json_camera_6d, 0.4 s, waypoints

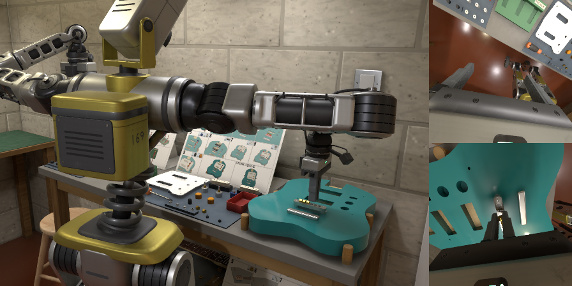R 281 150 1038, -2 96 27, -57 21 -80, 10. L -450 -149 1236, -1 97 26, 93 10 -34, 110. Base. Camera 503, 1 -97 -26
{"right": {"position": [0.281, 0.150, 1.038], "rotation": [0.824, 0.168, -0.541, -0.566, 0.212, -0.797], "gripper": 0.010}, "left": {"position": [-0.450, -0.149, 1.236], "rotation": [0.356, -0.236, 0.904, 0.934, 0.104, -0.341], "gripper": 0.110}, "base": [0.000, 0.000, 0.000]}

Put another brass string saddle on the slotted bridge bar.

{"right": {"position": [0.281, 0.159, 1.039], "rotation": [0.816, 0.267, -0.513, -0.575, 0.286, -0.767], "gripper": 0.000}, "left": {"position": [-0.450, -0.149, 1.236], "rotation": [0.356, -0.236, 0.904, 0.934, 0.104, -0.341], "gripper": 0.110}, "base": [0.000, 0.000, 0.000]}
